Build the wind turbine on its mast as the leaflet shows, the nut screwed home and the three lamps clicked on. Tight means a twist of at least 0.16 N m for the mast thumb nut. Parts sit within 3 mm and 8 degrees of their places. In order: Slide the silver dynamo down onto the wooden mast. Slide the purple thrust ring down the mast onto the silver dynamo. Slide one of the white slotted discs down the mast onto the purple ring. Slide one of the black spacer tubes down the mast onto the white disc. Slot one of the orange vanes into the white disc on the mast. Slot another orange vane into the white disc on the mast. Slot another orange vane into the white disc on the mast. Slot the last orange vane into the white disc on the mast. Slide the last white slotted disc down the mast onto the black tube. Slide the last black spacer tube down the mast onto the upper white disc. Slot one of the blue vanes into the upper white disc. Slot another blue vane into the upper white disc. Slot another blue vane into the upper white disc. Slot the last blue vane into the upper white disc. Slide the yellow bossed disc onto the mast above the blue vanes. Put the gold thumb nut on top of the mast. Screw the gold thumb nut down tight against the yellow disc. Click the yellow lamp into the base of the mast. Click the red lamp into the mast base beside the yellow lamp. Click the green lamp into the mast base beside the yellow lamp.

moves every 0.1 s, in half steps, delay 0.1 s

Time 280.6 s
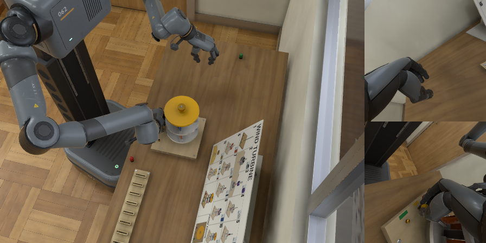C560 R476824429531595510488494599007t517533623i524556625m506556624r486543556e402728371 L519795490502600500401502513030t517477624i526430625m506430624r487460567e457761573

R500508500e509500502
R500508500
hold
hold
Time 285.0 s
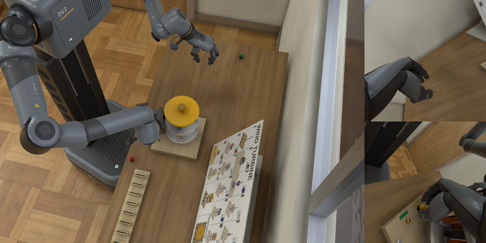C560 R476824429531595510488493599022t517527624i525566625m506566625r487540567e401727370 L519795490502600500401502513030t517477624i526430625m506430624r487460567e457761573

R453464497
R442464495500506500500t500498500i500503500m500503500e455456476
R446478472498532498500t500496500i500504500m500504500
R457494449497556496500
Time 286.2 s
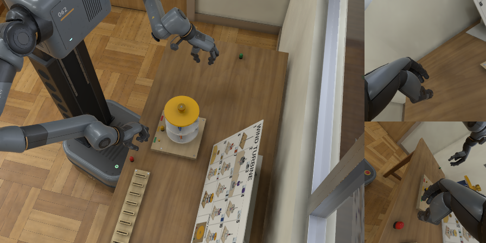C560 R457818406530593480563496577030t517523624i526570625m506570625r487540567e354729372 L519795490502600500401502513030t517477624i526430625m506430624r487460567e457762573

R481510436493560497500
R484508448494548499500
R490506469496530499500
R495504487
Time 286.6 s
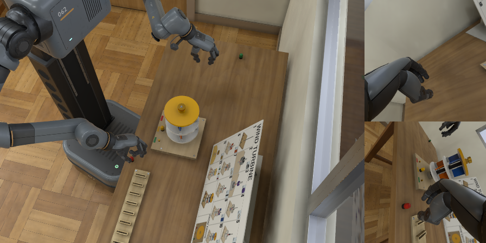C560 R453820394521592467588497548030t517523624i526570625m506570625r487540567e342740384 L519795490502600500401502513030t517477624i526430625m506430624r487460567e457762572

hold
hold
hold
hold
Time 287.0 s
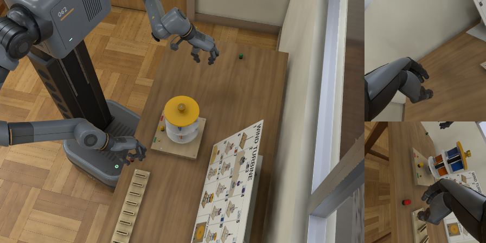C560 R452820393520592466589497545030t517523624i526570625m506570625r487540567e341740384 L519795490502600500401502513030t517477624i526430625m506430624r487460567e457762573

R493514507
R487526515
R484532523
R483534528
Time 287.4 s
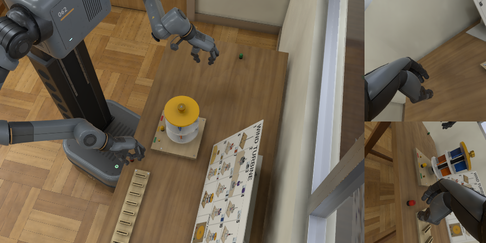C560 R450825396520592466589497545030t517523624i526570625m506570625r487540567e340744388 L519795490502600500401502513030t517477624i526430625m506430624r487460567e457762573

R486532523
R492526512
R497516505
R500506502
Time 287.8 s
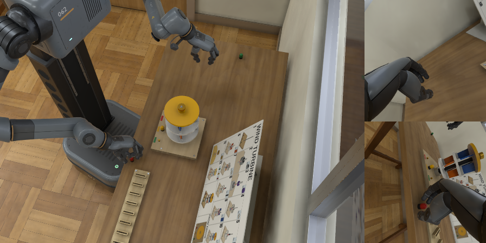C560 R448830399520592466589497545030t517523624i526570625m506570625r487540567e338748392 L519795490502600500401502513030t517477624i526430625m506430624r487460567e457762572

hold
Rt500504500i500496500m500497500
Rt500506500i499494500m500495500
Rt500506500i499494500m500495500
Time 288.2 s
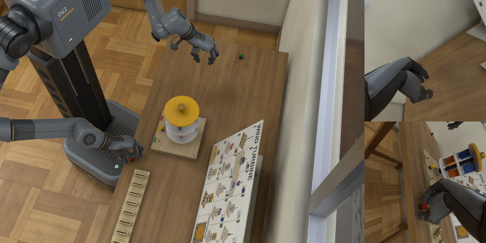C560 R448830399520592466589497545024t517526624i525567625m506567625r487540567e339748392 L519795490502600500401502513030t517477624i526430625m506430624r487460567e457762573

Rt500505500i499494500m500495500
Rt500504500i499494500m500495500
Rt500504500i499494500m500495500
Rt500504500i499493500m500495500
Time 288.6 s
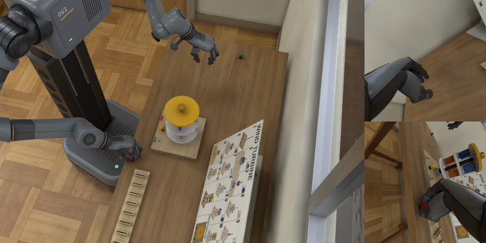C560 R448830399520592466589497545012t517532624i525560625m506561625r487540567e339748392 L519795490502600500401502513030t517477624i526430625m506430624r487460567e457762573

Rt500499500i500498499m500495500
Rt500499500m500494500
Rt501506499i500495499m500499499
Rt501513497i499492499m500498498r500500498
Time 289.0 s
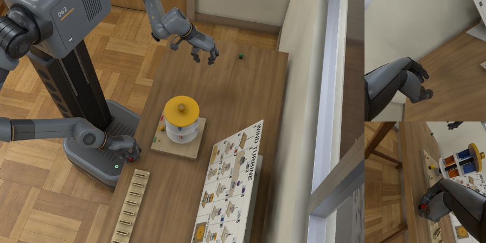C560 R448830399520592466589497545010t517530624i524557625m506557625r487540567e338748392 L519795490502600500401502513030t517477624i526430625m506430624r487460567e457762573

Rt501515496i499492498m500497498r500500497
Ri499492497m500496498r500500497
Rm500495498r500500497
Rt502513496r500500497
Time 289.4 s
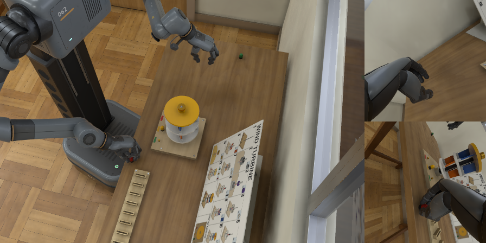C560 R448830399520592466589497545008t516533624i524556625m506558625r487540563e338748392 L519795490502600500401502513030t517477624i526430625m506430624r487460567e457762573

R500502498i499492497r500500497
hold
Rr500500497
Rt503514496i499491497
